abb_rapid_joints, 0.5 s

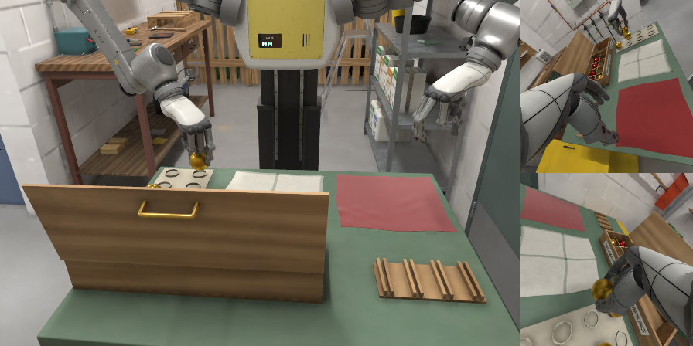R joints 103 68 -142 124 -18 -11 115, 504 -179 130, -3 3 -100, 66 75 0, 29, tips 13 18 134, 16 78 135, 7 49 68, -12 47 60. L joints 61 98 -70 128 110 -39 -28, 504 346 201, 0 0 -100, -46 89 0, 68, tips 12 -9 134, 26 -93 136, 7 -93 135, -11 -44 71. Torso joints 783. Base. Camera 1345 72 539, -88 -12 -47, -11 99 -3
T_ROB_R: MoveAbsJ [103.0,67.9,-141.9,124.0,-17.8,-11.2,115.4], vmax, fine, tool0;
T_ROB_R: g_MoveTo 29.0;
T_ROB_R: Set_thumb [13.2,18.1,133.9];
T_ROB_R: Set_index [16.3,77.5,135.3];
T_ROB_R: Set_middle [6.8,48.9,67.6];
T_ROB_R: Set_ring [-11.5,46.9,60.2];
T_ROB_L: MoveAbsJ [61.0,97.5,-70.4,127.8,109.9,-38.6,-27.9], vmax, fine, tool0;
T_ROB_L: g_MoveTo 68.2;
T_ROB_L: Set_thumb [11.7,-8.8,134.3];
T_ROB_L: Set_index [25.7,-93.1,135.5];
T_ROB_L: Set_middle [7.1,-93.4,135.4];
T_ROB_L: Set_ring [-10.8,-43.8,71.3];
Set_torso [783.2];
Set_base [0.0,0.0,0.0];

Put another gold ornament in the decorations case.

T_ROB_R: MoveAbsJ [101.6,55.2,-134.4,111.6,-6.0,-8.0,119.8], vmax, fine, tool0;
T_ROB_R: g_MoveTo 13.5;
T_ROB_R: Set_thumb [13.2,30.0,132.9];
T_ROB_R: Set_index [17.5,65.9,133.1];
T_ROB_R: Set_middle [6.9,48.1,68.2];
T_ROB_R: Set_ring [-11.6,46.9,60.2];
T_ROB_L: MoveAbsJ [61.0,97.7,-70.4,127.9,109.9,-38.5,-27.9], vmax, fine, tool0;
T_ROB_L: g_MoveTo 68.3;
T_ROB_L: Set_thumb [11.8,-9.2,134.3];
T_ROB_L: Set_index [25.7,-92.7,135.5];
T_ROB_L: Set_middle [7.0,-92.9,135.4];
T_ROB_L: Set_ring [-10.8,-43.8,71.4];
Set_base [0.1,0.1,0.0];
